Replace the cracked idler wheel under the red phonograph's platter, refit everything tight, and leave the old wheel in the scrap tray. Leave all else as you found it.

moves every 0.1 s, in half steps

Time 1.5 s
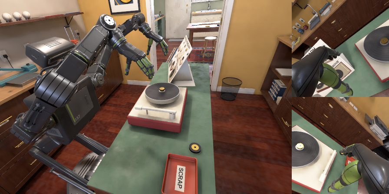C533 R486561398500600500595500468096t515488623i521606624m504606625r487607622l472604602e431542342 L511567482500600500405500532096t515512623i521394624m504394625r487393622l472396602e431552525

R498498498 L498498498
R498494498 L498494498
R498486498e502488502 L498486498e500490500
R498474500e502474502 L498474498e500476502
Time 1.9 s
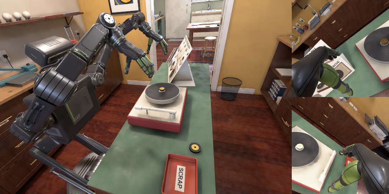C533 R486559398500600500595500468096t515488623i521606624m504606625r487607622l472604602e431541342 L511565482500600500405500532096t515512623i521394624m504394625r487393622l472396602e431551525

R498464498e502462502 L498462498e500466502
R498456498e499458504 L498454498e500460500
R498446498e497454507 L498444500e501454496
R496450499e499456506 L498450500e500458498
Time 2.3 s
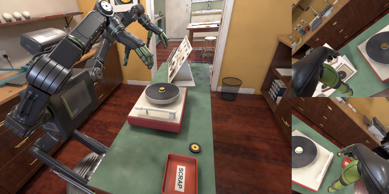C533 R486548398500600500595500468096t515488623i521606624m504606625r487607622l472604602e431532343 L511554482500600500405500532096t515512623i521394624m504394625r487393622l472396602e431541525

R496458499e502460502 L498456498e500462502
R498460498e502460502 L498460498e500462502
R498458498e502460502 L498458498e500462502
R498458498e502458502 L498456500e500460502
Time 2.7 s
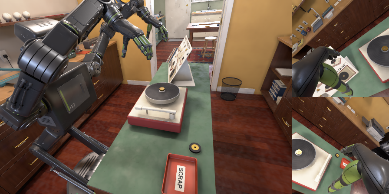C533 R486539398500600500595500468096t515488623i521606624m504606625r487607622l472604602e431523343 L511545482500600500405500532096t515512623i521394624m504394625r487393622l472396602e431532525

R498456498e499456504 L498452500e500458500
R498458498e500460502 L496456497e500462502
R496460499e502460502 L496460497e500464502
R496458499e502460502 L498458500e500462502
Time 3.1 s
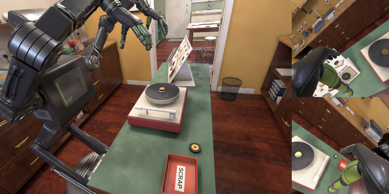C533 R486530398500600500595500468096t515488623i521606624m504606625r487607622l472604602e431514343 L511536482500600500405500532096t515512623i521394624m504394625r487393622l472396602e431523525

R498456498e502458502 L498456500e500460502
R498454498e502456502 L496454497e500458500
R496456497e500456502 L496454497e500458500
R496462499e502460502 L496460497e502464502
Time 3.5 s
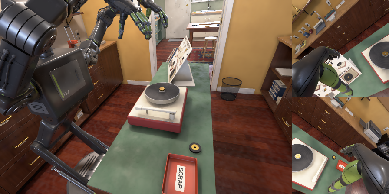C533 R487521398500600500595500468096t515488623i521606624m504606625r487607622l472604602e431504343 L511527482500600500405500532096t515512623i521394624m504394625r487393622l472396602e431513525

R496470499e504464499 L498470500e501470506
R496482499e504478499 L498482500e501482506
hold
hold
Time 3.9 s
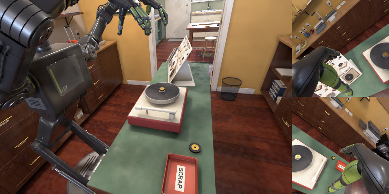C533 R487518398500600500595500468096t515488623i521606624m504606625r487607622l472604602e432499342 L511524482500600500405500532096t515512623i521394624m504394625r487393622l472396602e431509526

R496496497
hold
hold
B497502500
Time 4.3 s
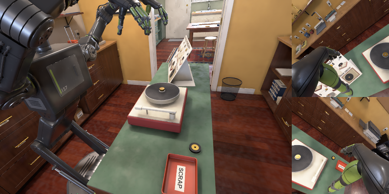C533 R487518398500600500595500468096t515488623i521606624m504606625r487607622l472604602e431499342 L511524482500600500405500532096t515512623i521394624m504394625r487393622l472396602e431509526

B490510499
B482518499
B480520499
B486514499
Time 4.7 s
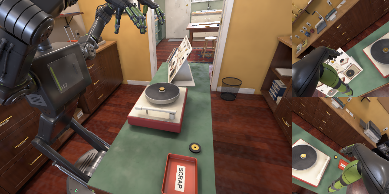C533 R481518408500600500595500468096t515488623i521606624m504606625r487607622l472604602e427499350 L506524492500600499405500533096t515512623i521394624m504394625r487393622l472396602e427510534

hold
hold
hold
hold
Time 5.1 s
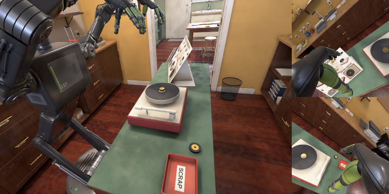C533 R482518405500600501594501467096t515488623i521606624m504606625r487607622l472604602e426499350 L507524489500600500406499533096t515512623i521394624m504394625r487393622l472396602e427508535

hold
hold
hold
hold
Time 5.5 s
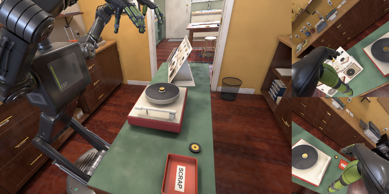C533 R481518409500600500595500468096t515488623i521606624m504606625r487607622l472604602e426499352 L507524493500600499405500532096t515512623i521394624m504394625r487393622l472396602e426509535

hold
hold
R496498499 L498498500
L496500509498500500500
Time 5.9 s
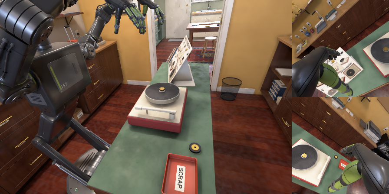C533 R482518407500600500595500467096t515488623i521606624m504606625r487607622l472604602e426499351 L507524491500600500405500533096t515512623i521394624m504394625r487393622l472396602e427509535

L495506517
L496512524496502501500e495518513
L499518528494504501500e493522515
L500524533491506502500e492532519
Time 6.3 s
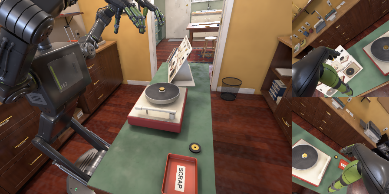C533 R482518408500600500595500468096t515488623i521606624m504606625r487607622l472604602e426499351 L507528497499600495406501535096t515512623i521394624m504394625r487393622l472396602e425513538

L499534536491506502500e496540522
L499542538489508502500e493550525
L500552535487512502500e500558524
L503560527487516502500e506566521
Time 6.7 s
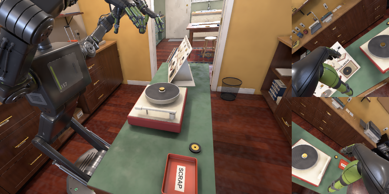C533 R482518408500600500595500467096t515488623i521606624m504606625r487607622l472604602e426499351 L507539505497599486409503542096t515512623i521394624m504394625r487393622l472396602e424524543

R498498498 L507566516486520501500e511566516
L510572500486524501500e516568511
L514576482486530501500e526574505
L515576462484534499500e537572499
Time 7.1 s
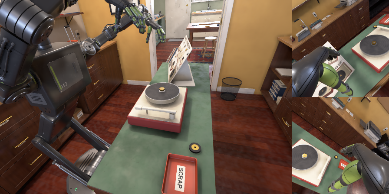C533 R482518408500600500595500467096t515488623i521606624m504606625r487607622l472604602e426499351 L510555504492597476420508559096t515512623i521394624m504394625r487393622l472396602e428539546

L519572444485538495500
L520564426487540492500e554564482
L519558410489544492500e562558471
L517552397492546490500e566542464
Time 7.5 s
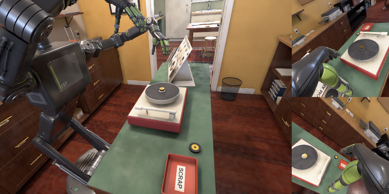C533 R482518408500600500595500467096t515488623i521606624m504606625r487607622l472604602e426499351 L515570486488595470443519580096t515512623i521394624m504394625r487393622l472396602e440554541

L512548390496546491500e569528456
L505540389500548492500e568520450
L499530388502548490500e570508444
L494522389505548487500e564502441
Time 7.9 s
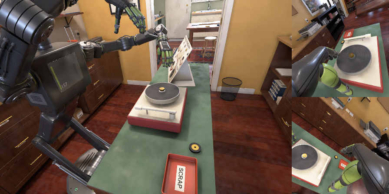C533 R482518407500600500595500467096t515488623i521606624m504606625r487607622l472604602e426499351 L517579461484596475478521595096t515512623i521394624m504394625r487393622l472396602e456558530

L491514395505546485500e560490440
L489510404507544485500e554478441
L487504416509540483500e547472444
L487500428511536484500e538470448
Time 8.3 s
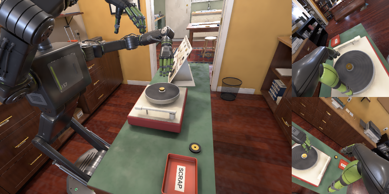C533 R482518407500600500595500467096t515488623i521606624m504606625r487607622l472604602e426499351 L515581442489598486513515598096t515512623i521394624m504394625r487393622l472396602e468554517

L486500443511532486500e533470453
L488498455510528488500e525468456
L491498464510524490500e519470463
L491496472510518490500e516476468
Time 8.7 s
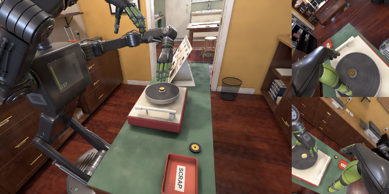C533 R482518408500600500595500468096t515488623i521606624m504606625r487607622l472604602e426499352 L514582433496600496534505594096t515512623i521394624m504394625r487393622l472396602e474547508

L493496480508514491500e513480474
L494496487505510495500e510484479
L496496491503506496500e504490489
hold
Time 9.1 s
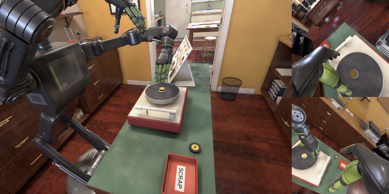C533 R482518407500600500595500467096t515488623i521606624m504606625r487607622l472604602e426499352 L514581430500600500540500592096t515512623i521394624m504394625r487393622l472396602e475543504

hold
hold
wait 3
L494496499
hold
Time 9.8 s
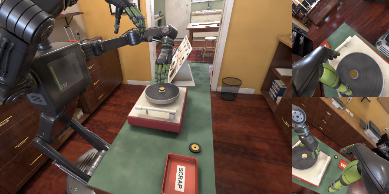C533 R482518407500600500595500467096t515488623i521606624m504606625r487607622l472604602e426499352 L513581430500600500540500592096t515512623i521394624m504394625r487393622l472396602e475543504

L494496499
hold
hold
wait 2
Li501500500r500513502l500503502
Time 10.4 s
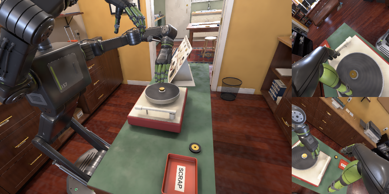C533 R482518407500600500595500467096t515488623i521606624m504606625r487607622l472604602e426499352 L513581430500600500540500592096t515512623i521394624m504394625r487393622l472396602e475543504

Li502500500m501500500r501546492l502524507
Lm502500500r502561468l506556494
Li502500500r502550450l507561465
Lr501521456l504539454
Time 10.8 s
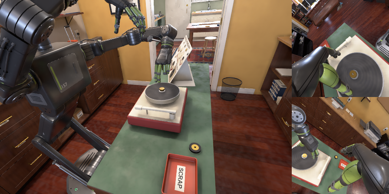C533 R482518408500600500595500467096t515488623i521606624m504606625r487607622l472604602e426499352 L513581430500600500540500592096t515512623i523395624m506394625r490459583l478459585e475543504

Lr501505475l502510464
Ll500500488
Rt500502501i500498501m500498500r500498500l500498501 Lt500498501i500503501m500502500r501500496l501499495
R494506491500504500500t500511501i500488501m500488500r500488500l500491505e495496493 L498500498t500488501i500515501m500512500
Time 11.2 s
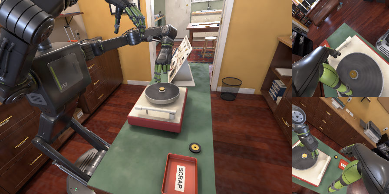C533 R482518407500600500594500467096t515489623i521604625m504605625r488605622l472603603e426499352 L513581430500600500540500592096t515511623i524396625m506395625r490460567l479461561e475543504

R492518478500512500500l500492504e487490483 L498504498
R489534459500522500500t500513500i500488500m500488500r500489500l500493503e477484473 L498510498t500487501i500511500m500512500l500500499
R486552443500532500500t500512500i500489500m500488500r500488500l501489503e466480465 L498516498t500488500i500510500m500512500
R483564428500540498500t500508501i500496500m500497500r500493500l500496502e471488460 L498522500t500487500i500511500m500512500
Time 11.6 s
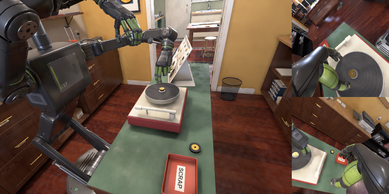C533 R480528397500600500586500449068t515505624i521587626m504588625r488589622l473588610e421496346 L513584430500600500540500592066t515494625i524414626m506412625r490460566l479461560e475544504

R481570419500544500500t500504500m500499500r500498500l500497501e473492460 L496524499t500489500i500511500m500512500
R481572419500546500500t500508500i500497500m500498500r500497500l499500499e478498465 L496526499t500494500i500501500
R483572419500546500500t501528496i500485499m500491499r500497500e490508468 L498526502t501485498i499506499m500507498r500500498l500500498
R484574422500546502500t500501500i500497500m500495500e495512471 L498524502t500497500i500504500m501505500r500500499l500500499
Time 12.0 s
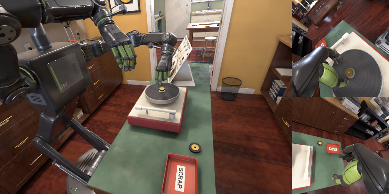C533 R477545379500600500563500422044t515522624i521579625m504584625r488585622l473584611e416495337 L513591430500600500540500592043t516481624i523422625m506423624r490460565l479461559e475547505

R484574422500546500500i500501500m500498500r500498500l500499499e492504480 L498520500t500498500
R482572421498546500500i500506500r500499500l499503498e494508479 L496514499t501486498i500509499m500509499r500500499
R478572421500546500500t500493500m500501500r500500499e501520472 L496506497t499500500i500501500m500501500r499500500
R479570425500544500500r500501500l499506498 L496502497i500499500m500498500r500500501l500500501
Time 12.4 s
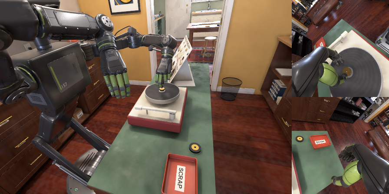C533 R473562362500600501532501405059t515510625i521584625m504584625r488584621l473582611e415498330 L513594430500600500540500592032t516475624i524428625m506428624r490460565l478461559e475548505

R483562430500540502500l499505498
R488546447500530502500 Li500498500r500500501
R492532466498520500500 Lt500502500
R493516482498512500500
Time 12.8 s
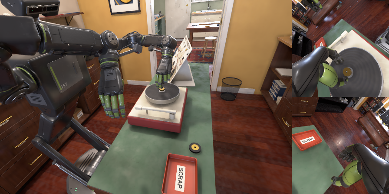C533 R471571352500600500512500401060t515509624i521584625m504584625r488585622l473583611e416503325 L513594430500600500540500592042t515481624i524425625m507424625r490460566l478461560e475549505

hold
Ll501500500
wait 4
R496498499
hold
R496496499
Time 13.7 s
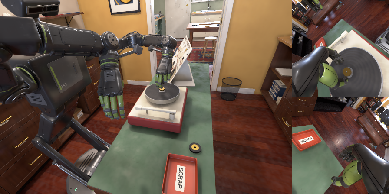C533 R471571352500600500511500401060t515509624i521584625m504584625r488585622l473583611e416503325 L513594430500600500540500592042t515482624i524425625m507424625r490460566l479461560e475549505

hold
hold
L498512500
L500526502
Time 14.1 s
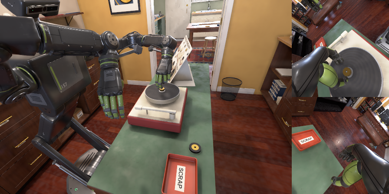C533 R471571352500600500511500401060t515509624i521584625m504584625r488585622l473583611e416503325 L513595430500600500540500592042t515482624i524425625m507424625r490460566l479461560e475549505

L499530504
L498526502
L498516500
hold
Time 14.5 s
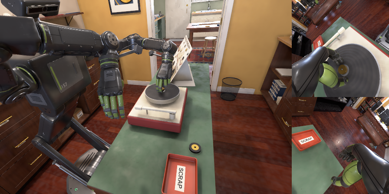C533 R471571352500600500511500401060t515509624i521584625m504584625r488585622l473583611e416503325 L513601431500600500540500592042t515482624i524425625m507424625r490460566l479461560e475552506

hold
L496496499
Lt500494500i500506500m500505500
L496498497t500488500i500512500m500511500
L497498495500498500500i500512500m500511500
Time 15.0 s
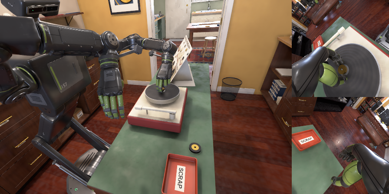C533 R471571352500600500511500401060t515509624i521584625m504584625r488585622l473583611e416503325 L513601431500600500540500592027t515474624i524433626m507431625r490460566l479461560e475552506

L496498497502496500500t500490500i500505500m500511500
L496498499500494500500t500502500i500505500m500505500
L496498499500492500500t501493498i499505499m500503499
L496498499500488500500t503477492i498512496m499509495r500500497l500500498
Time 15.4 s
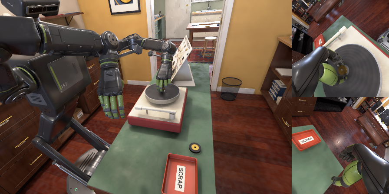C533 R471571352500600500511500401060t515509624i521584625m504584625r488585622l473583611e416503325 L513601430500600500535500594022t514474624i524437626m507436625r490460566l479461560e475552506

L496498499500476500500t504466487i498515494m499513493l501500497
L496498499500460500500r500500497
L496496499500444500500t506467487i497516494m499514494r500500497l501499497e481486537
L496496497500432498500t507466486i497516494m499515493r500500497
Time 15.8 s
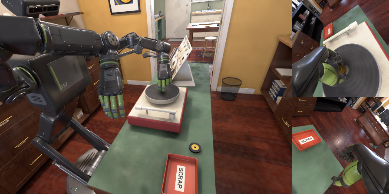C533 R471571352500600500511500401060t515509624i521584625m504584625r488585622l473583611e416503325 L513601431499600500507500600019t512471624i524438625m506437624r490460563l479461557e471550513

L496496497500426498500t508462483i496519493m499517492l500500498
L496498499500426500500t508460481i497520492m500518492r500500497l500500498
L496498497500426500500t509458479i496521491m500519491l500500498
L496498497500426500500r500499497l500499498
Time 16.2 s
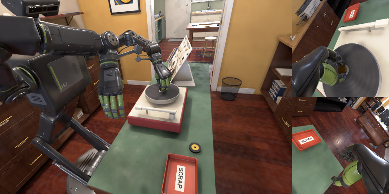C533 R471571352500600500511500401060t515509624i521584625m504584625r488585622l473583611e416503325 L513601431500600500447500585018t513471624i524438625m505437625r490460559l479460554e467547519

L496498497500426500500t509459480l500499498e502506498
L496498497500418500500t508460480i497522491r500499498e513530486
Re500502500 L496498497502408500500e525532466
L496498497502410500500t507461481m501518491r500499499l500499499
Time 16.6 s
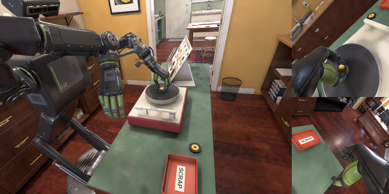C533 R471571352500600500511500401060t515509624i521584625m504584625r488585622l473583611e416503325 L513601431499600499407500536017t513470624i526438625m504437625r490459557l478459552e469551516

L497498495502418498500t508462482i495521491
L497498495502434498500t508464483i494520492m500517492r499499499
L497498495500450500500t509465484i494519492r499499499
L496498497502470500500t509466485i495518492m500516492
